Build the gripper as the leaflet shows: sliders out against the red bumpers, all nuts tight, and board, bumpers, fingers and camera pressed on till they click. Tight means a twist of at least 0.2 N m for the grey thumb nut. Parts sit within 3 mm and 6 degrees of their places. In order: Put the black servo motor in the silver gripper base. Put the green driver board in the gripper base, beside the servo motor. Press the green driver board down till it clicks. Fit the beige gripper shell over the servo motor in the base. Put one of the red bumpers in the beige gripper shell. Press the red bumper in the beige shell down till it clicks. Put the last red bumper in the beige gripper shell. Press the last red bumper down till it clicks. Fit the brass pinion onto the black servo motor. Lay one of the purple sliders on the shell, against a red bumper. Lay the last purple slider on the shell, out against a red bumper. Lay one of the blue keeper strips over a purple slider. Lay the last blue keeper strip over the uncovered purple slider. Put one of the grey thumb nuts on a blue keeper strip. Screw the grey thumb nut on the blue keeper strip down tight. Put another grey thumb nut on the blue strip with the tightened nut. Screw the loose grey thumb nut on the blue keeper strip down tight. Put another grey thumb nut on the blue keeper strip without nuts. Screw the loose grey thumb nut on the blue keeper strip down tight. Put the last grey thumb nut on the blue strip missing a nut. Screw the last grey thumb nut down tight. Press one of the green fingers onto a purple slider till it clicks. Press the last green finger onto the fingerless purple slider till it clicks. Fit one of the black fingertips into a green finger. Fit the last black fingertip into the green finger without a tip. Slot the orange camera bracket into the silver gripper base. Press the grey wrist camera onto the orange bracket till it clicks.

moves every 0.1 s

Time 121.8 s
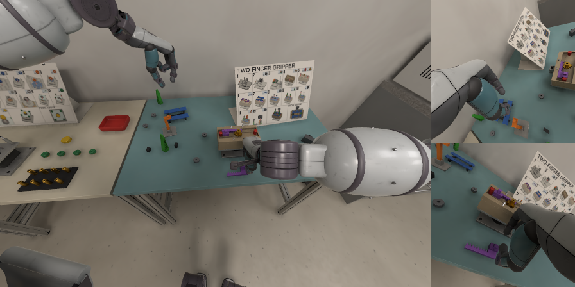C551 R531623327500600505499495600014t524535633i526582635m509555593e645556278 L454565379501600500441501419014t521466653i523418654m508445593e347528292 E511551

R500511500
R500522500
R500527500e499515498
R500523500500499501500e499510497
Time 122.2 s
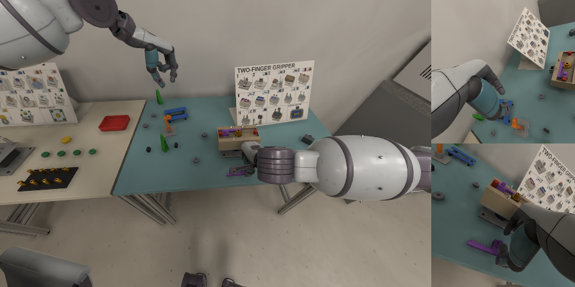C551 R531631328500600505499495600014t524535633i526582635m509555593e644560277 L454565379501600500441500419014t521466653i523418654m508445593e347528292 E511551

R500518500
R500513499
R500507500
hold
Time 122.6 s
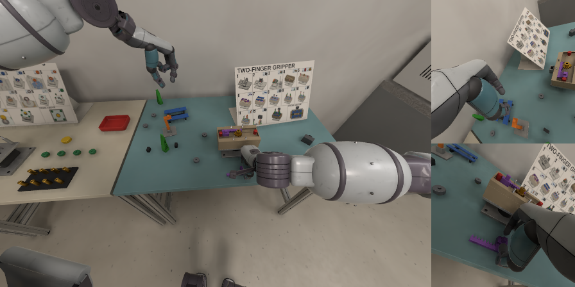C551 R531636328499600505499495600014t524535633i526582635m509555593e644563277 L454565379501600500441501419014t521466653i523418654m508445593e347528292 E511551

hold
hold
Rt500503500i500497500
Rt500504500i500495500
Rt500504500
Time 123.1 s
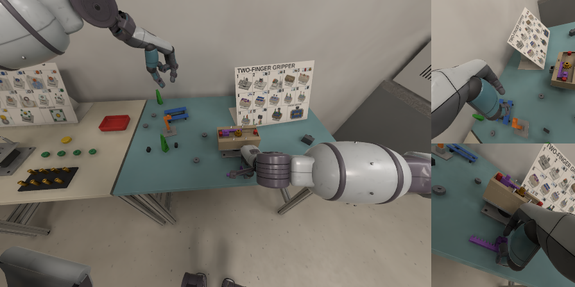C551 R531636328499600505499495600009t524538633i526579635m509555593e645563277 L454565379501600500441500419014t521466653i523418654m508445593e347528292 E511551

Ri501495500
Ri501495500
Rt500501500i501495500
Rt500502500i500495500
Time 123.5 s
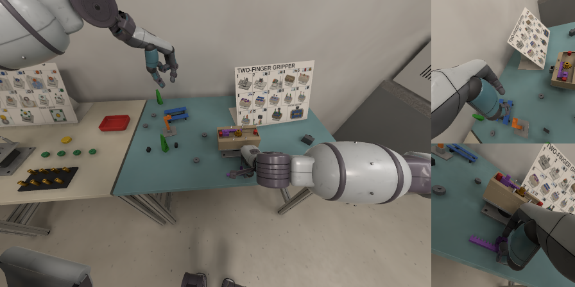C551 R531636328499600505499495600004t524540633i527573635m509555593e645563277 L454565379501600500441500419014t521466653i523418654m508445593e347528292 E511551

Rt500504500i500495500
Rt500499500i500499500
Rt501504498i501496498m500500498
Rt501508496i502492495m500499496
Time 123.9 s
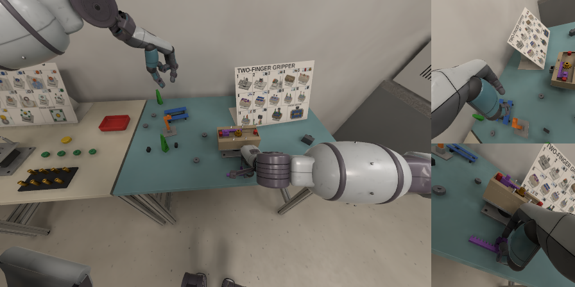C551 R531636328499600505499495600004t524539634i527572636m509555592e645563277 L454565379501600500441500419014t521466653i523418654m508445593e347528292 E511551

Rt501511495i502490494
R500498500m500500496
R500496500t502513495i502489494m500500496
R500492500m500500496
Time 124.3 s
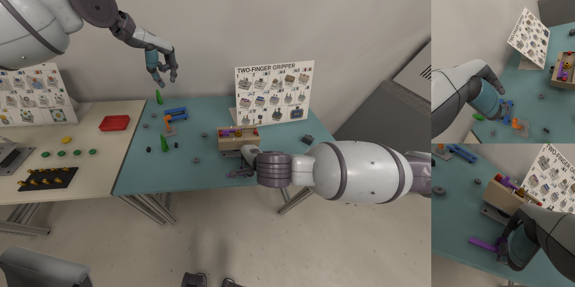C551 R531635328499600505499495600003t524540634i527572636m509554587e645563277 L454565379501600500441500419014t521466653i523418654m508445593e347528292 E511551

R500488500m500500496
R500484500m500500496
R500481500e500488503
R500484500m500500496e500489503
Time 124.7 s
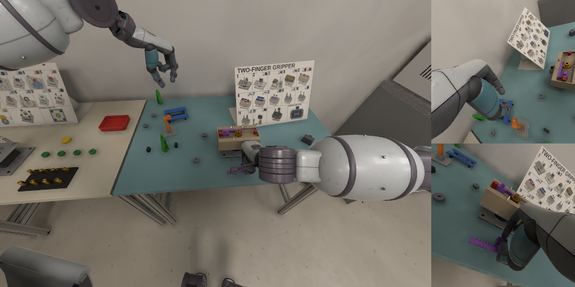C551 R531628328499600505499495600003t524540634i528572636m509554582e645560277 L454565379501600500441500419014t521466653i523418654m508445593e347528292 E511551

Re500493502
R500498500
Rm500502498
hold
R500498500
